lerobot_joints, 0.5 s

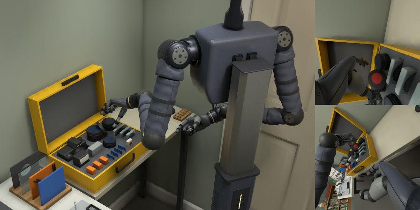R joints -24 12 -35 105 69 -48 22, 174 112 159, -51 85 -9, 78 42 -47, 35, tips 15 12 124, 15 81 125, 7 44 74, -10 41 66, -21 39 59. L joints -18 20 -8 115 -40 -73 22, 380 402 155, -8 69 -72, -97 -21 -10, 91, tips 15 6 125, 24 -99 126, 6 -100 125, -10 -40 66, -22 -39 60. Torso joints 880. Base. Camera -1263 836 1290, 78 -32 -53, -37 -93 3
{"right_j1.pos": -24.5, "right_j2.pos": 12.4, "right_j3.pos": -34.7, "right_j4.pos": 104.5, "right_j5.pos": 68.9, "right_j6.pos": -47.6, "right_j7.pos": 21.8, "right_grip.pos": 37, "right_thumb_x.pos": 14.9, "right_thumb_y.pos": 12.3, "right_thumb_z.pos": 124.3, "right_index_x.pos": 14.6, "right_index_y.pos": 81.3, "right_index_z.pos": 125.2, "right_middle_x.pos": 6.5, "right_middle_y.pos": 43.9, "right_middle_z.pos": 73.8, "right_ring_x.pos": -9.8, "right_ring_y.pos": 40.5, "right_ring_z.pos": 65.6, "right_little_x.pos": -21.1, "right_little_y.pos": 38.7, "right_little_z.pos": 59.4, "left_j1.pos": -18.5, "left_j2.pos": 19.7, "left_j3.pos": -8.2, "left_j4.pos": 115.2, "left_j5.pos": -40.1, "left_j6.pos": -72.9, "left_j7.pos": 22.1, "left_grip.pos": 94, "left_thumb_x.pos": 15.1, "left_thumb_y.pos": 6.1, "left_thumb_z.pos": 124.5, "left_index_x.pos": 23.9, "left_index_y.pos": -99.5, "left_index_z.pos": 125.6, "left_middle_x.pos": 6.2, "left_middle_y.pos": -99.7, "left_middle_z.pos": 125.2, "left_ring_x.pos": -10.1, "left_ring_y.pos": -39.9, "left_ring_z.pos": 66.0, "left_little_x.pos": -21.7, "left_little_y.pos": -38.6, "left_little_z.pos": 60.0, "t1.pos": 880.5, "forward.pos": 0.0, "left.pos": 0.0, "turn_left.pos": 0.0}

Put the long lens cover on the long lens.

{"right_j1.pos": -24.4, "right_j2.pos": 12.4, "right_j3.pos": -34.7, "right_j4.pos": 104.5, "right_j5.pos": 68.8, "right_j6.pos": -47.6, "right_j7.pos": 21.9, "right_grip.pos": 37, "right_thumb_x.pos": 15.0, "right_thumb_y.pos": 12.2, "right_thumb_z.pos": 124.3, "right_index_x.pos": 14.6, "right_index_y.pos": 81.5, "right_index_z.pos": 125.2, "right_middle_x.pos": 6.5, "right_middle_y.pos": 44.0, "right_middle_z.pos": 73.8, "right_ring_x.pos": -9.9, "right_ring_y.pos": 40.6, "right_ring_z.pos": 65.4, "right_little_x.pos": -20.8, "right_little_y.pos": 38.7, "right_little_z.pos": 59.4, "left_j1.pos": -17.6, "left_j2.pos": 14.8, "left_j3.pos": -9.5, "left_j4.pos": 105.6, "left_j5.pos": -58.2, "left_j6.pos": -70.7, "left_j7.pos": 38.3, "left_grip.pos": 84, "left_thumb_x.pos": 15.2, "left_thumb_y.pos": -2.3, "left_thumb_z.pos": 125.5, "left_index_x.pos": 23.9, "left_index_y.pos": -95.8, "left_index_z.pos": 125.9, "left_middle_x.pos": 6.2, "left_middle_y.pos": -94.2, "left_middle_z.pos": 125.4, "left_ring_x.pos": -10.0, "left_ring_y.pos": -40.2, "left_ring_z.pos": 64.5, "left_little_x.pos": -21.1, "left_little_y.pos": -38.9, "left_little_z.pos": 58.1, "t1.pos": 880.5, "forward.pos": 0.0, "left.pos": 0.0, "turn_left.pos": 0.0}
